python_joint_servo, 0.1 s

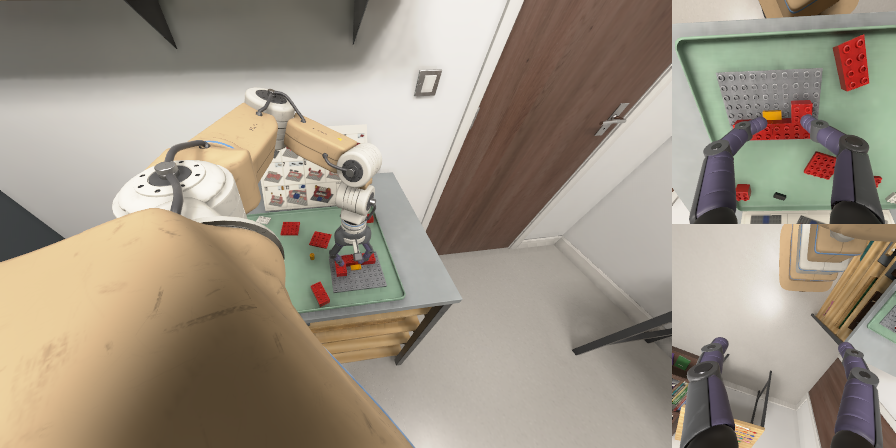R joints 151 27 -103 113 -83 54 84, 282 -200 420, 0 0 -100, 0 100 0, 126, tips 0 -74 146, 0 74 147. L joints 88 61 -107 121 -74 -11 124, 294 359 76, 1 0 -100, -91 42 -1, 39, tips 0 28 147, 0 -28 146. Torso joints 561. Base. Head 58 46. Camera 60 69 612, 37 59 -72, 84 -54 0
right.servo_j([2.627, 0.464, -1.806, 1.979, -1.452, 0.951, 1.458])
right.gripper.move(0.126)
right.move_thumb(0.000, -0.074, 0.146)
right.move_index(0.000, 0.074, 0.147)
left.servo_j([1.538, 1.062, -1.859, 2.120, -1.293, -0.194, 2.170])
left.gripper.move(0.039)
left.move_thumb(0.000, 0.028, 0.147)
left.move_index(0.000, -0.028, 0.146)
torso.move(0.561)
base.move(0.000, 0.000, 0.000)
head.move(1.006, 0.800)

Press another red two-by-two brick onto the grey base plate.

left.servo_j([1.538, 1.059, -1.860, 2.118, -1.294, -0.192, 2.171])
